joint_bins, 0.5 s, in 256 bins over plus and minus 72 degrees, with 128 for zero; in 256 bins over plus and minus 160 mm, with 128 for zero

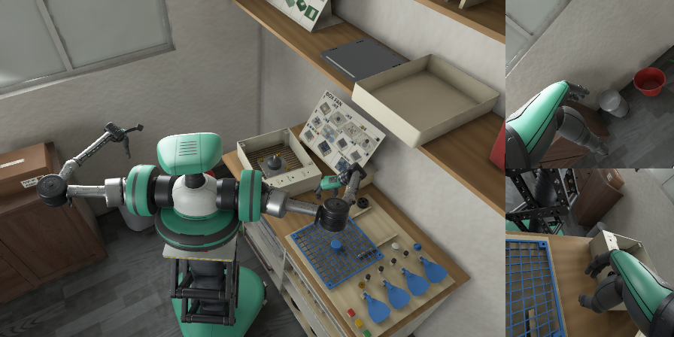R joints 80 112 -92 93 132 -84 -108, 243 -534 949, 1 1 -100, 16 99 1, 38, tips 15 20 124, 24 73 125, 6 73 125, -10 40 66, -22 39 60. L joints 65 113 -49 136 77 -69 58, 365 403 1097, 0 0 -100, -91 -42 0, 96, tips 15 12 123, 21 -106 124, 4 -106 125, -13 -107 122, -28 -104 102. Torso joints 289. Base. Camera -783 -271 2271, 67 5 -74, 7 -100 -1

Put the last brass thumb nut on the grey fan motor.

128 127 128 127 128 128 128 100 128 128 128 128 128 128 128 128 128 128 128 128 128 128 128 128 127 128 128 128 127 128 255 128 128 128 128 128 128 128 128 128 128 128 128 128 128 128 128 27 114 101
